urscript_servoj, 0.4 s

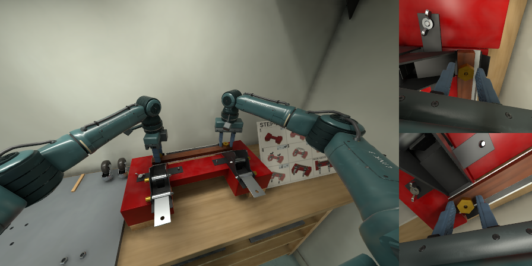R joints 90 40 -85 72 89 -94 -130, 565 -274 166, 0 0 -100, 31 95 1, 37. L joints 85 6 -75 58 79 -100 130, 562 25 166, 0 0 -100, 98 -18 0, 37. Torso joints 432. Base. Head -15 31. Camera 116 -24 523, 83 -23 -52, -27 -96 0
servoj([1.5772, 0.7048, -1.4903, 1.2580, 1.5507, -1.6466, -2.2720]) # right
rq_move(169) # right
servoj([1.4919, 0.1049, -1.3158, 1.0202, 1.3705, -1.7400, 2.2736]) # left
rq_move(168) # left
set_torso([0.432])
set_base([0.000, 0.000, 0.0000])
set_head([-0.2694, 0.5415])

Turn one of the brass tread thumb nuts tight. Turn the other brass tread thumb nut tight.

servoj([1.5801, 0.7036, -1.4903, 1.2584, 1.5491, -1.6497, -1.7412]) # right
rq_move(255) # right
servoj([1.5064, 0.1105, -1.3399, 1.0276, 1.3936, -1.7268, 1.7452]) # left
rq_move(254) # left
set_torso([0.430])
set_base([0.000, 0.000, 0.0004])
